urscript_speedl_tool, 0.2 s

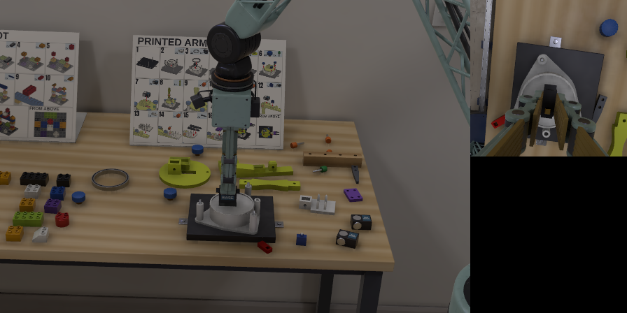R 17 900 1525, 0 100 0, 1 0 100, 19. Base. Camera 1813, 2 48 88, 100 -4 0

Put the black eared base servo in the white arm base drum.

speedl(in_tool([0.000, 0.000, 0.017, 0.02, -0.06, 0.00]), a=5)
rq_move(255)
set_base([0.000, 0.000, 0.00])
